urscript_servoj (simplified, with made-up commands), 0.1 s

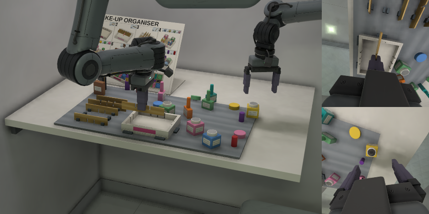R joints 9 59 -44 120 -76 -43 129, 258 -296 126, 0 0 -100, 0 -100 0, 94. L joints -14 19 -50 114 70 -90 46, 225 133 88, 1 0 -100, 89 -46 1, 3. Torso joints 585. Base. Camera -1319 312 767, 90 -14 -40, -14 -99 3
right: servoj([0.1523, 1.0378, -0.7746, 2.0887, -1.3318, -0.7455, 2.2497])
right: rq_move(0)
left: servoj([-0.2495, 0.3348, -0.8798, 1.9904, 1.2257, -1.5768, 0.7974])
left: rq_move(248)
set_torso([0.585])
set_base([0.000, 0.000, 0.0000])

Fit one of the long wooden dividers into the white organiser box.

right: servoj([0.1513, 1.0392, -0.7744, 2.0893, -1.3307, -0.7450, 2.2492])
left: servoj([-0.2434, 0.3131, -0.9434, 1.9616, 1.2294, -1.5468, 0.8467])
left: rq_move(255)
set_base([0.000, 0.000, -0.0002])
